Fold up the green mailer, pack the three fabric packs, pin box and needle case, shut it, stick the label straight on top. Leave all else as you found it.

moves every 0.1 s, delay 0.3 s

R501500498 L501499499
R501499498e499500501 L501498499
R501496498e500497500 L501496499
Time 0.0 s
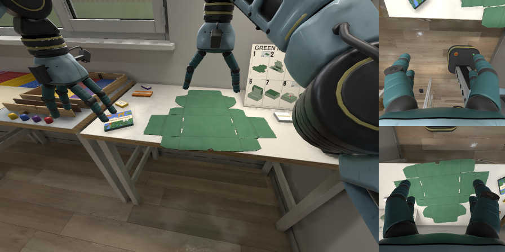C539 R515539341500600500401500515112t519434631i519566631m481566631r481434631e542520279 L433551326500600500599500485112t519566631i519434631m481434631r481566631e395512262 E508539

R501492498e501492500 L501492499e500492501
R501487498e500488500 L501487499e500488501
R502483498e500484500 L500482498e500483501
R502478498e500479500 L500477498e500478501
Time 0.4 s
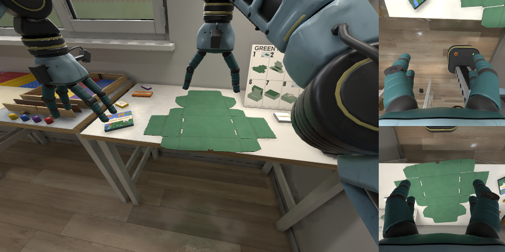C540 R515539341500600500401500515112t519434631i519566631m481566631r481434631e542520279 L433551326500600500599500485112t519566631i519434631m481434631r481566631e395512262 E508539

R501474498e496478500 L501473499e501475501
R501470498e492477500 L501469499e502472501
R501467498e493475499 L501466499e503470501
R501468498e496473499 L501467499e502470501
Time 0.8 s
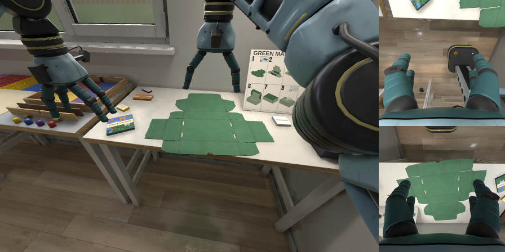C540 R516539341500600500401500515112t519434631i519566631m481566631r481434631e542520279 L433551326500600500599500485112t519566631i519434631m481434631r481566631e395512262 E508539

R501469498e499472500 L501469499e502471501
R501470499e500472500 L501470498e501471501
R501471499e500472500 L501471499e501472501
R501470499e500472500 L501470499e501471501
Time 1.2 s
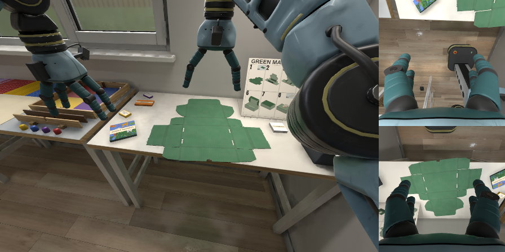C539 R515538341500600501401500515112t519434631i519566631m481566631r481434631e540521279 L433550326500600500599500485112t519566631i519434631m481434631r481566631e395512262 E508539

R501470498e500472500 L501470499e501471501
R501470498e500472500 L501470498e501471501
R501471498e501472500 L501470498e501471501
R501471499e501472500 L501470498e501471501
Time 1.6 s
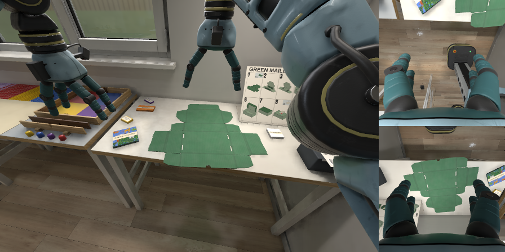C539 R516538341500600501401500515112t519434631i519566631m481566631r481434631e540521279 L433549326500600500599500485112t519566631i519434631m481434631r481566631e395512262 E508539

R501470499e501472500 L501470499e501471501
R501472499e500473501 L501472499e500472501
R501472499e500473501 L501472499e500472501
R501472498e500473501 L501472498e501472501
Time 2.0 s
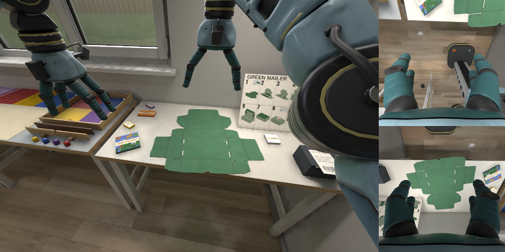C539 R515537341500600501401500515112t519434631i519566631m481566631r481434631e540521278 L433549326500600500599500485112t519566631i519434631m481434631r481566631e395512261 E508539

R501471498e501472500 L501471499e501471501
R501471498e501472500 L501470498e501471501
R501471498e501472500 L501470499e501472501
R501470498e500472500 L501469498e501471501
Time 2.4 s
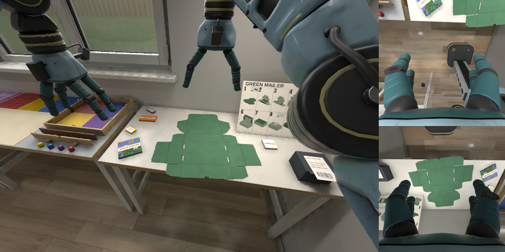C539 R515538341500600501401500515112t519434631i519566631m481566631r481434631e540521278 L433550326500600500599500485112t519566631i519434631m481434631r481566631e395512261 E508539

R501471498e500473500 L501471499e501472501
R501471498e500473500 L501470498e501471501
R501471498e500473501 L501471499e501472501
R501471498e501473501 L501471499e501472501
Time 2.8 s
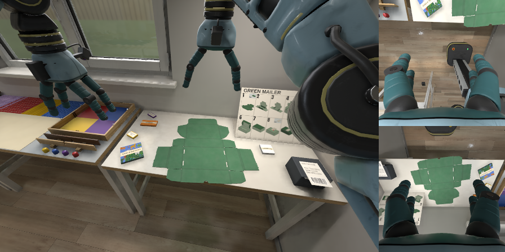C539 R515538341500600501401500515112t519434631i519566631m481566631r481434631e540521278 L433549326500600500599500485112t519566631i519434631m481434631r481566631e395512261 E508539

R502471498e501472501 L501471499e501472501
R502471499e501472500 L501470498e501471501
R501471498e500473501 L501471498e501471501
R501472498e500473501 L501472498e501472501
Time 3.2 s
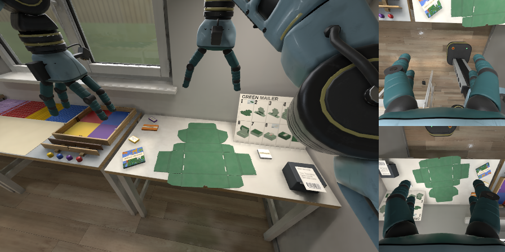C539 R515538341500600501401500515112t519434631i519566631m481566631r481434631e540521278 L433550326500600500599500485112t519566631i519434631m481434631r481566631e395512261 E508539

R501474498e500474501 L501474498e500473501
R501478498e508471502 L501477499e499475501
R501483498e508477501 L501482499e500480501
R502487498e506484501 L501487499e500486501
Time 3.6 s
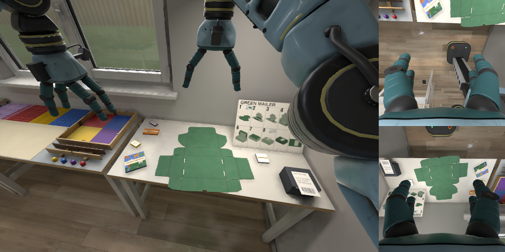C539 R515538341500600500401500515112t519434631i519566631m481566631r481434631e540521279 L433550326500600500599500485112t519566631i519434631m481434631r481566631e395512261 E508539

R502492497e501492500 L501491498
Re499497500
hold
hold
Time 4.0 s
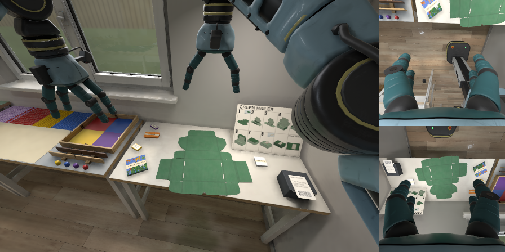C539 R515539341500600500401500515112t519434631i519566631m481566631r481434631e542520279 L433551326500600500599500485112t519566631i519434631m481434631r481566631e395512261 E508539

hold
hold
B502500500
B509500500
B519501499
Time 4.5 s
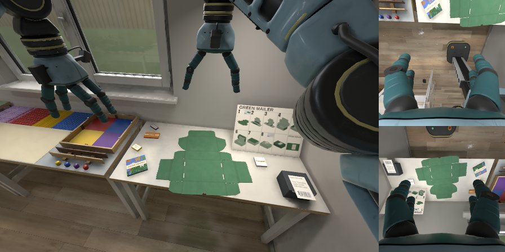C539 R515539341500600500401500515112t519434631i519566631m481566631r481434631e542520279 L433551326500600500599500485112t519566631i519434631m481434631r481566631e395512261 E508539

B529502498
L502501505 B538502498
B545502498
B549502498
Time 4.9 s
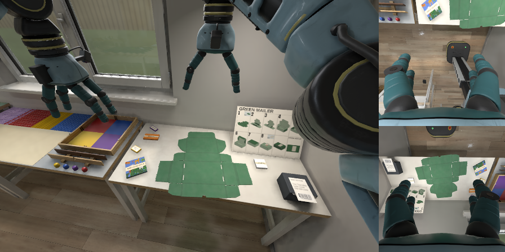C539 R515539341500600501401500515112t519434631i519566631m481566631r481434631e542521281 L433551327500600500599500485112t519566631i519434631m481434631r481566631e395512264 E508539

B550503498
B549503498
R501498495 B545502497
B539502498
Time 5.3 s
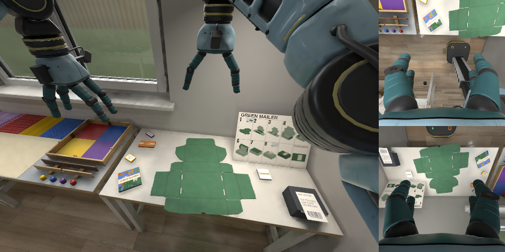C540 R515539341500600500401500515112t519434631i519566631m481566631r481434631e542520278 L433551326500600500599500485112t519566631i519434631m481434631r481566631e395512261 E508539

B531502499
B522501499
B511500499
hold
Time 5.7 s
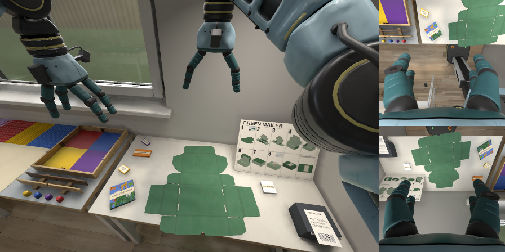C540 R515539341500600500401500515112t519434631i519566631m481566631r481434631e542520277 L433551325500600500599500485112t519566631i519434631m481434631r481566631e395512260 E508539

hold
hold
hold
hold
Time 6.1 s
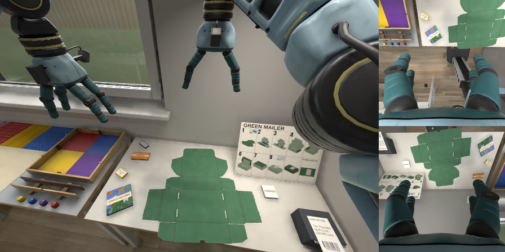C540 R515538341500600500401500515112t519434631i519566631m481566631r481434631e542520278 L433551325500600500599500485112t519566631i519434631m481434631r481566631e395512261 E508539

hold
hold
hold
hold
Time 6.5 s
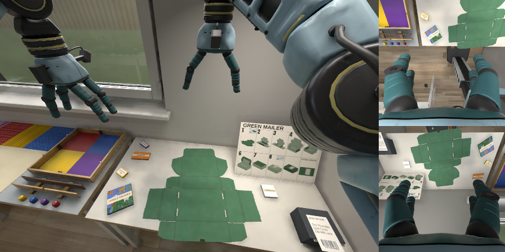C540 R515539341500600500401500515112t519434631i519566631m481566631r481434631e542521278 L433551326500600500599500485112t519566631i519434631m481434631r481566631e395512261 E508539

hold
hold
hold
E499504
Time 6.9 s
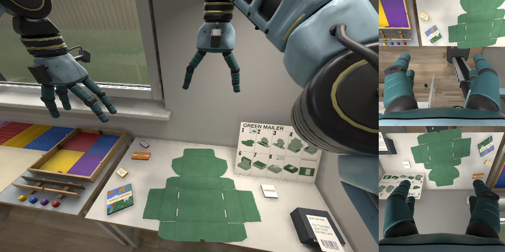C539 R515539341500600500401500515112t519434631i519566631m481566631r481434631e542520279 L433551326500600500599500485112t519566631i519434631m481434631r481566631e395512262 E508539

E492523
E482552
E473577
E470584
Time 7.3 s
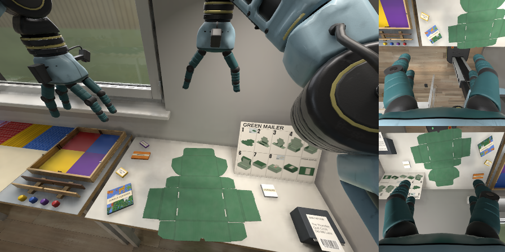C541 R515539341500600500401500514112t519434631i519566631m481566631r481434631e541520279 L432550326500600500599500486112t519566631i519434631m481434631r481566631e395512261 E508540

E476567
hold
hold
hold
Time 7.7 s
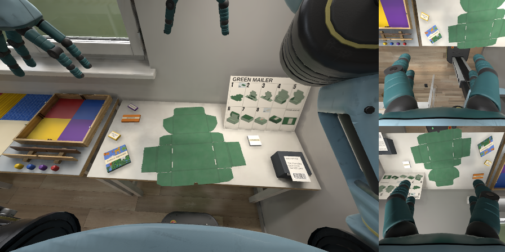C559 R502532346500600500400500503112t519434631i519566631m481566631r481434631e535514287 L422544321500600500600500497112t519566631i519434631m481434631r481566631e392505253 E501559

hold
hold
hold
hold
L500500499
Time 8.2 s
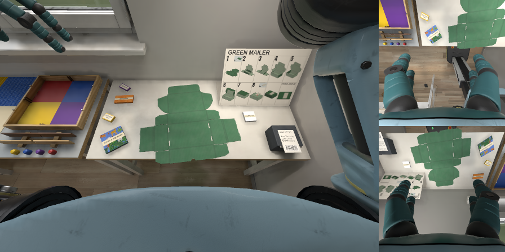C563 R499531347500600500400500501112t519434631i519566631m481566631r481434631e534513289 L420543320500600500600500499112t519566631i519434631m481434631r481566631e391504251 E500562

L497503499501500501500
L489509500501501502500
L480518501502503503500
L471527501503505504500
L465537502504507506500
L461547502504510508500e479528490
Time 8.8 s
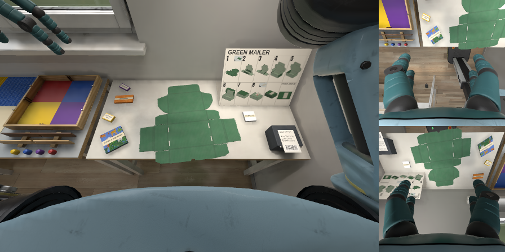C563 R499531347500600500400500501112t519434631i519566631m481566631r481434631e534513289 L417546321498600501600502498112t519566631i519434631m481434631r481566631e389506251 E500562

L462558501505514509500e478534490
L467567502505519510500
L476574504507524510500
L488577507508527512500e480553495
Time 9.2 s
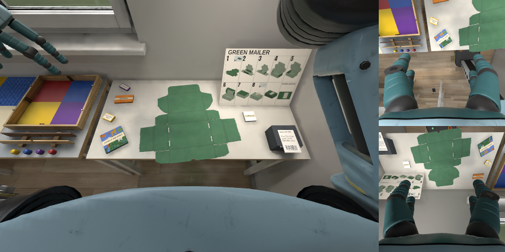C563 R499531347500600500400500501112t519434631i519566631m481566631r481434631e534513289 L403561322491599506599509488112t519566631i519434631m481434631r481566631e382516247 E500562

L500576511511528513500e484552497
L510570516515526515500e490545500
Re500500500 L515560520520523515500e494535501
L519550521524519514500e497523502
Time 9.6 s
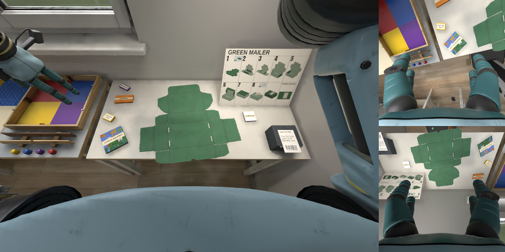C563 R500531347500600500400500501112t519434631i519566631m481566631r481434631e534513289 L397588325482597519589524461112t519566631i519434631m481434631r481566631e375533245 E500562

Re503499501 L523541519527517511500e499512502
L531536514528518506500e500501504
L543532507527521499500e502495507
L557530497523527492500e502492507
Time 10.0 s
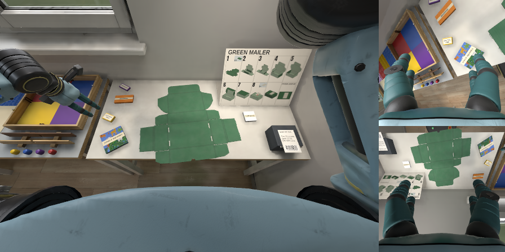C563 R500531347500600500400500501112t519434631i519566631m481566631r481434631e534513289 L401606333474585547572549451112t519566631i519434631m481434631r481566631e374542246 E500562

L569525488519533486500e502494506
L576518481515538483500e501499503
L577508480514542483500e499507499
L571498483514545486500e498517493
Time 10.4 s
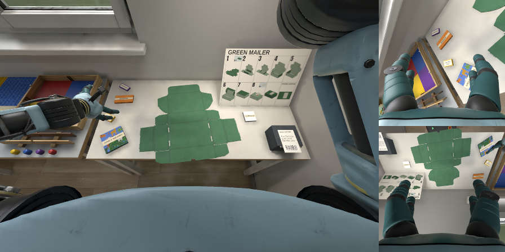C563 R500531347500600500400500501112t519434631i519566631m481566631r481434631e534513289 L418617335495568574561560448112t519566631i519434631m481434631r481566631e374541248 E500562

L561491489517547492500
L550490495519547500500
L540495499520546509500
L532505502519543516500
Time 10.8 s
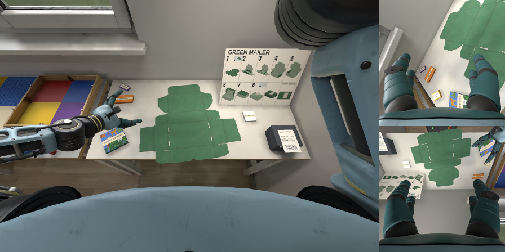C563 R500531347500600500400500501112t519434631i519566631m481566631r481434631e534513289 L443617330544551574541562433112t519566631i519434631m481434631r481566631e373546246 E500562

L524515505517540522500
L517525508514535527500
L509531511511530531500
L502532515509524533500
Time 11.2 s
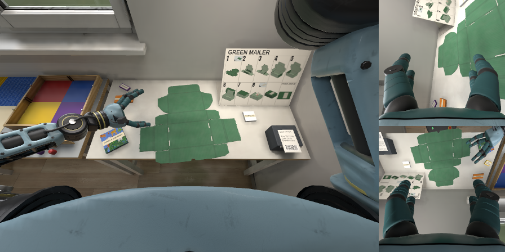C563 R500531347500600500400500501112t519434631i519566631m481566631r481434631e534513289 L456617330571545554496580440112t519566631i519434631m481434631r481566631e374561245 E500562

L496530519508519534500
L491525522507515533500
L488520524506511531500
L487514524505508527500
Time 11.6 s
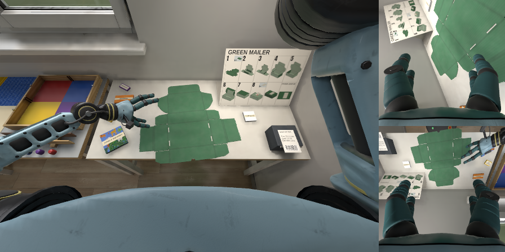C563 R500531347500600500400500501112t519434631i519566631m481566631r481434631e534513289 L458629334566565538449576459112t519566631i519434631m481434631r481566631e379574252 E500562

L487509522504505524500
L489505519504503520500
L491502515503501515500
L494500509502500510500
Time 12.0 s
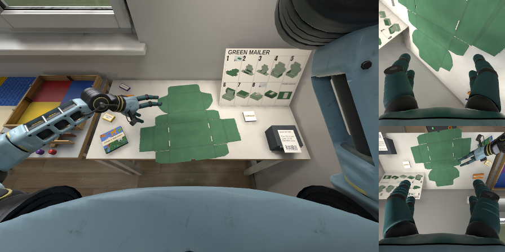C563 R499531347500600500400500501112t519434631i519566631m481566631r481434631e534513289 L453635342546581536423557472112t519566631i519434631m481434631r481566631e384579261 E500562

L497499504
L500499501501500502500
hold
L501499499
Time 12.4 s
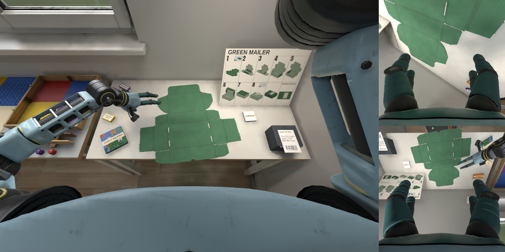C563 R499531347500600500400500501112t519434631i519566631m481566631r481434631e534513289 L450636347535586538415546474112t519566631i519434631m481434631r481566631e386581264 E500562

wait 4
L502499498
L502498498
hold
hold
hold
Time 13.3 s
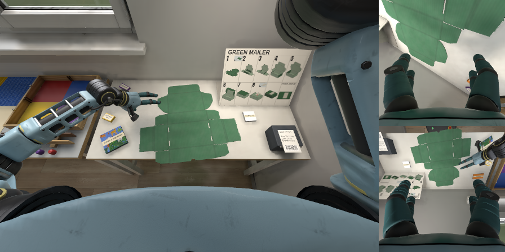C563 R499531347500600500400500501112t519434631i519566631m481566631r481434631e534513289 L450636347535586538415546474112t519566631i519434631m481434631r481566631e386581264 E500562

R507510497500496500500 L501502499t500498500i500502500m500502500r500498500
R512520496500492500500 L501504499t500488500i500512500m500512500r500488500
R518527494500489501500 L501506499t500488500i500512500m500512500r500488500
R522533493499486502500e553491505 L502506500t500489500i500511500m500511500r500489500
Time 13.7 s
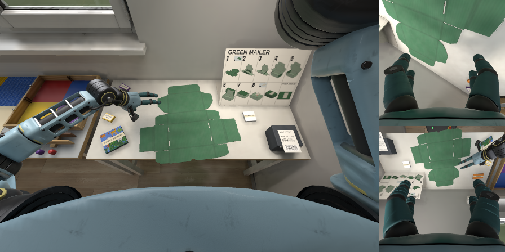C563 R500532347500600500400500500112t519434631i519566631m481566631r481434631e536512289 L450636347535586539415546474112t519566631i519434631m481434631r481566631e386581264 E500562

R529546492499480502500 L501508500t500489500i500511500m500511500r500489500
R536560492498474501500 L501510500t500489500i500511500m500511500r500489500
R540570492498470501500 L500512499t500489500i500511500m500511500r500489500
R541573492498468501500 L501513499t500489500i500511500m500511500r500489500
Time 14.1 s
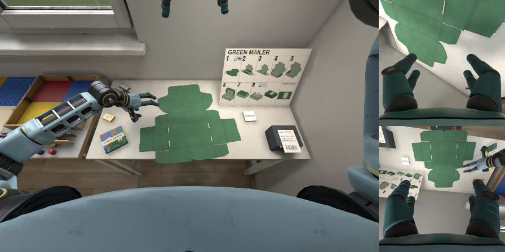C563 R506543346500600500401500483112t519434631i519566631m481566631r481434631e556507291 L450638347535586538415546474087t519551631i519448631m481448631r481552631e386582264 E500562

R540575491499468502500 L501513499t500491500i500511500m500511500r500489500
R538575490499468501500 L501512500t500496500i500504500m500504500r500496500
R538575492499469501500 L500511499t500497500i500504500m500504500r500495500
R539574494498469501500 L500511500t500496499i500505499m500505499r500495499
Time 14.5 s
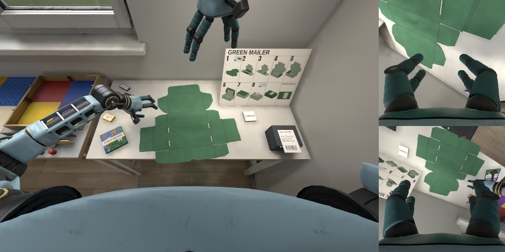C563 R519568343499600498414498449112t519434631i519566631m481566631r481434631e577514293 L450643347535586538415546474060t519537631i519461632m481461632r481539632e387583264 E500562

R540573494498469501500e529532500 L500512500t500499500i500501500m500501500r500499500
R539572493499469501500e525531499 L500513501i500502500m500502500r500499500
R538573493499469501500e522531498 L500513501t500501500
R537574493499469501500 L500513500
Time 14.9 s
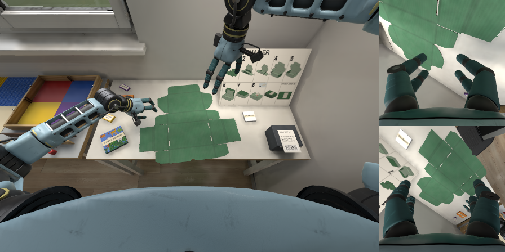C563 R532595341498600496439496421112t519434631i519566631m481566631r481434631e590526293 L450647348535586538415546474052t519533631i519466631m481466631r481534631e388585264 E500562

R537576493499469501500 L500512500
R537576493499469501500 L499511501
R537573493500469501500 L499510500
R534569494500472501500 L500509500
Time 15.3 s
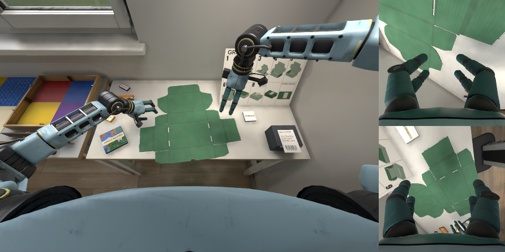C563 R545620339499600493473493404112t519434631i519566631m481566631r481434631e597537293 L450652348535586538415546474052t519534631i519466631m481466631r481534631e390587265 E500562

R525563496501480500500e501537500 L501509499501500501500
R515557498501488500500 L501509499
R506550501 L500509499
R502540503501498500500 L500507499
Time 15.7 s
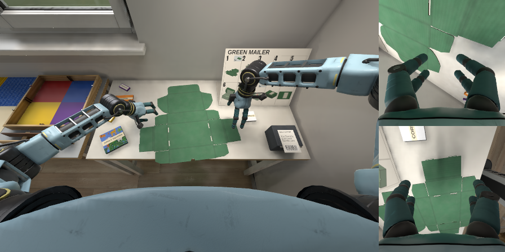C563 R556645337500600492506492401112t519434631i519566631m481566631r481434631e599549292 L450655349534586539415546474052t519534631i519466631m481466631r481534631e391588265 E500562

R500525502
L501502499
R500502500
hold
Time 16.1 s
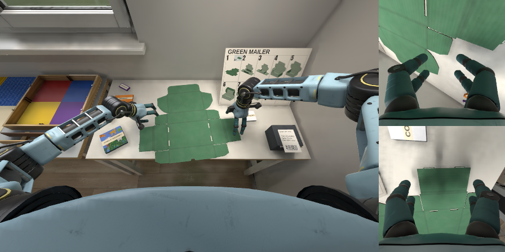C563 R558660337500600492511492401112t519434631i519566631m481566631r481434631e596558294 L450658348534586539415545475052t519534631i519466631m481466631r481534631e392589265 E500562

L500499499
hold
hold
hold
R500498499 L499499499
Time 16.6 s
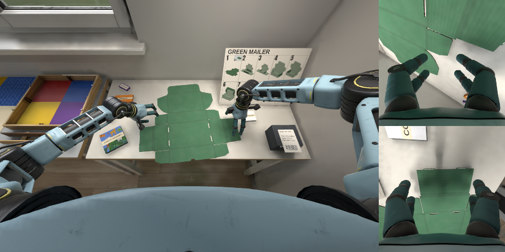C563 R558660338500600493511493401112t519434631i519566631m481566631r481434631e596559294 L450658349534586539415545475052t519534631i519466631m481466631r481534631e392589265 E500562

hold
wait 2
R500507498 L500504499
R499514498 L500509498
R498519499 L500513498
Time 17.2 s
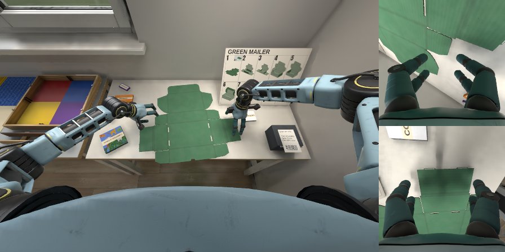C563 R558660338500600493511493401112t519434631i519566631m481566631r481434631e596559294 L449658349534586539415545475052t519534631i519466631m481466631r481534631e392589265 E500562

R498519500 L500514497499499499500e505502502
R499519499 L500513497
R500517496 L500512497
R500512491 L500510494
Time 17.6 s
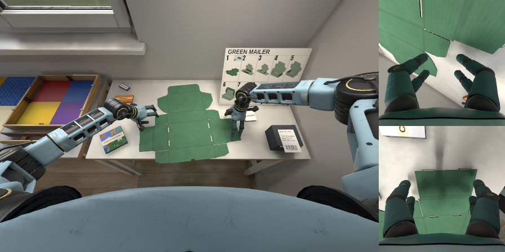C563 R558666338500600492511492401112t519434631i519566631m481566631r481434631e593562295 L449662348534586539415545474052t519534631i519466631m481466631r481534631e393590265 E500562

R501506486501501500500 L501506492
R502503478500502500500e512501493 L502503488500501500500
R502503472500503500500e516504489 L503502485500502500500
R501502469499504500500t500502501r500503501 L503502482500503500500
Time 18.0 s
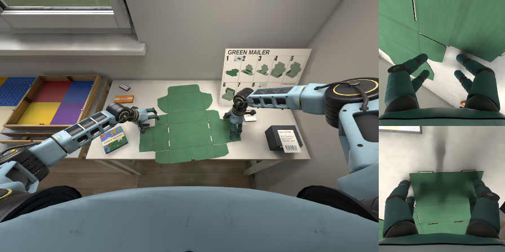C563 R558671336500600493511493401112t519432630i519566631m481566631r481432630e593565294 L449666347534586539415546473052t519534631i519466631m481466631r481534631e393591264 E500562

R500501468t500503501r500504502 L503501480500504500500
R500501468498504500500r500505502 L503501479500505500500
R500501467498504500500t500504502e513501490 L503501478500505500500t500503501
R501500466498504500500t500504502r500506502e515504487 L503501477500505500500
